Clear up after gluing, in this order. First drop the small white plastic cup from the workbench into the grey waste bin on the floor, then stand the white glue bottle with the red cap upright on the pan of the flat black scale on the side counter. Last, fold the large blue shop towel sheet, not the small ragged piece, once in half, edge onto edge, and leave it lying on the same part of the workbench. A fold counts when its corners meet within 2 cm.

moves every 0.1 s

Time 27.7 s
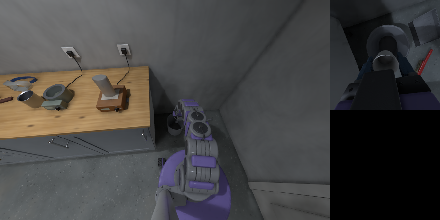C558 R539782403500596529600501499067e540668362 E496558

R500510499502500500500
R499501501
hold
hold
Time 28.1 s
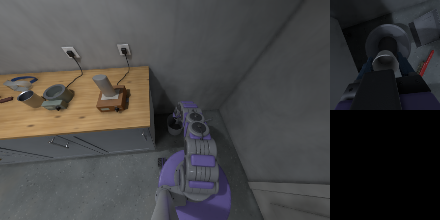C558 R539787403500595531600500499067e540671361 E496558

R500499500
hold
R500499501
hold
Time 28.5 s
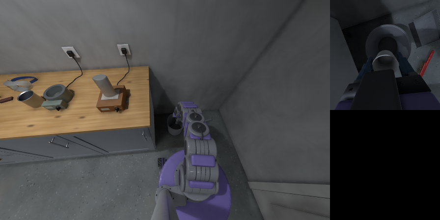C558 R539787403500595531600500499067e540671361 E496558

hold
hold
R500499500500500500527
hold
hold
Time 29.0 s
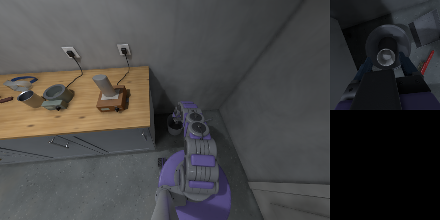C558 R539787403500595531600500499082e540671361 E496558

R500498499
hold
hold
hold
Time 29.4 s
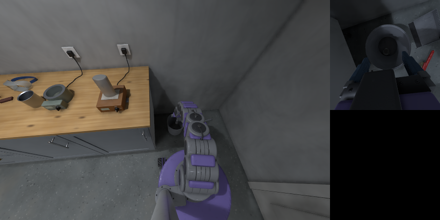C558 R539787403500595531600500499094e540671361 E496558

hold
R500490499502500500500
R500479498503500500500
R501466497505500499500
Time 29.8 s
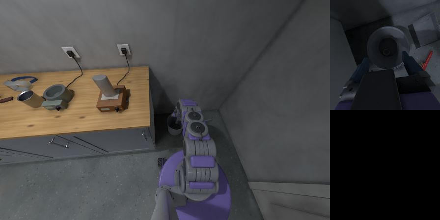C558 R539781403500594534600500499094e539667362 E496558

R502457496506500499500
R501451496507500500500
R502451495507500500500
R502450495507500500500
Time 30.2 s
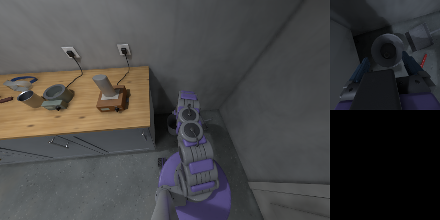C558 R539760401500589545600500500094e538647361 E496558

R501448496507500500500
R501449495507500500500
R501450495507500500500
R502449496508501500500
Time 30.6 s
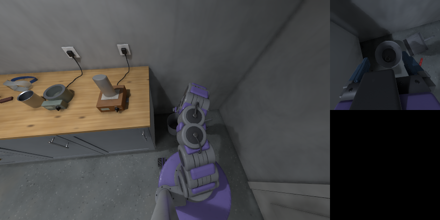C558 R539741399500585553600500500094e546629355 E496558

R501448496508500500500
R501449495507500500500
R501449495507500500500
R502448496508500500500
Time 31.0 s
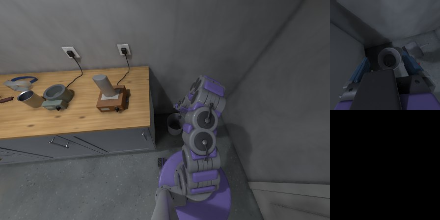C558 R539718397501578562600500499094e551611349 E496558

R501449494507500501500
R501448496508500500500
R501448495508500500500
R501450495507500500500
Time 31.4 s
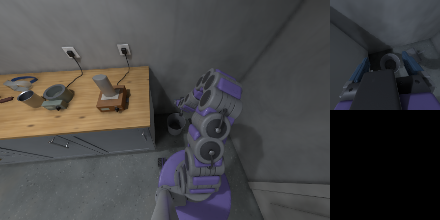C558 R538694394501570572600500499094e554595341 E496558

R502454497507500500500
R501465497506500500500
R501476497504500500500
R500487498
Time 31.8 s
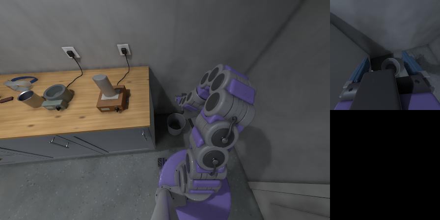C558 R539681393501565576600500499094e555584334 E496558

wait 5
R501498499
hold
hold
hold
R500497499
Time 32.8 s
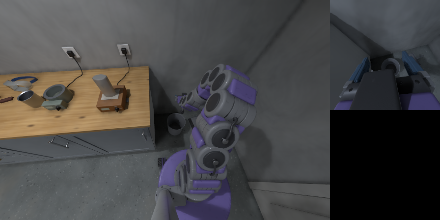C558 R539680393501564576600500499094e555583333 E496558

R500494499e504497500
R500491499e504494500
R501487500e501489501
R500484499e500485501
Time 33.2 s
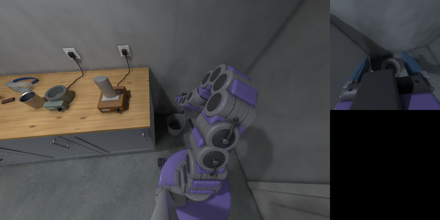C558 R539680393501564576600500499094e556584333 E496558

R500479499e500481501
R500476499e500478501
R500473499e499475500
R500471499e499473498
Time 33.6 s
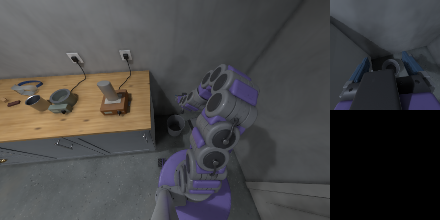C558 R539679393501564577600500499094e556583333 E496558

R500474500e499476499
R500478500e499480501
R500479499e500480501
R500477499e500479501
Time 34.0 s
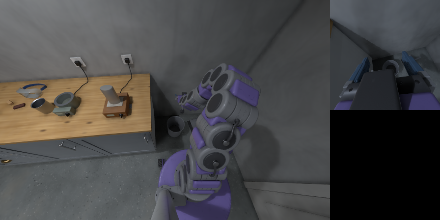C558 R539678393501564576600500499094e556582332 E496558

R500478499e500479501
R500478499e500479501
R500476499e500478501
R501476499e500478500
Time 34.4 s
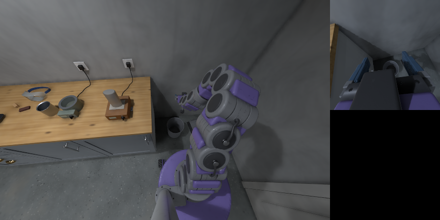C558 R539678393501564576600500499094e556582332 E496558

R500478499e499479501
R500478499e499479501
R500478499e500480501
R500477499e500479501
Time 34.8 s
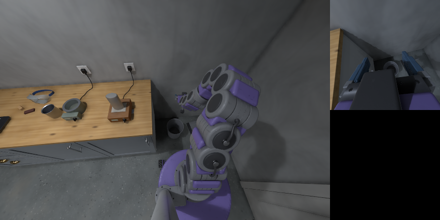C558 R539678393501564576600500499094e556582332 E496558

R500477499e500478501
R500477499e500478501
R501477499e500479501
R500477499e500479501
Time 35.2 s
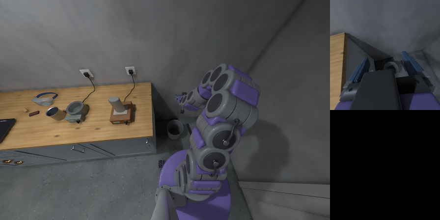C558 R539678393501564576600500499094e556582332 E496558

R500476499e499478501
R500476499e499478501
R500477499e500479501
R500478499e500480501
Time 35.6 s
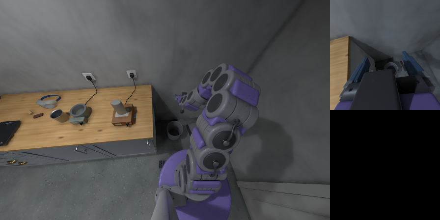C558 R539678393501564576600500499094e556582332 E496558

R500478499e500480501
R500477499e500479501
R501477499e500479501
R501480499e500481502
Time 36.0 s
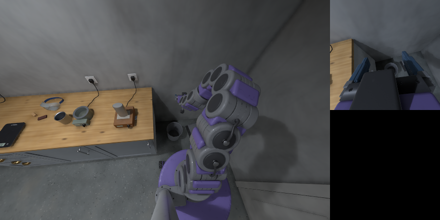C558 R539678393501564576600500499094e556582332 E496558

R500484499e500485504
R500487499e500489503
R500491499e500493501
R500494499e500496500
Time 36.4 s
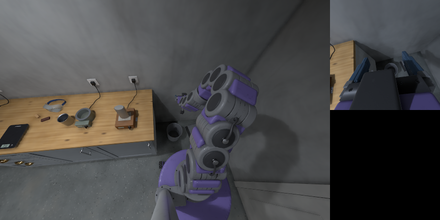C558 R539680393501564576600500499094e556584333 E496558

Re499498500
hold
hold
hold
hold
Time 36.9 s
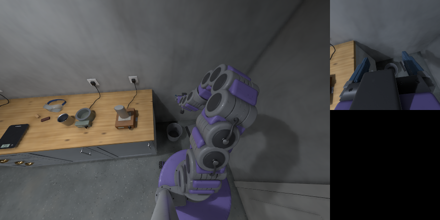C558 R539680393501564576600500499094e556584333 E496558

B497503506
B489509517
B480516531
B472523545
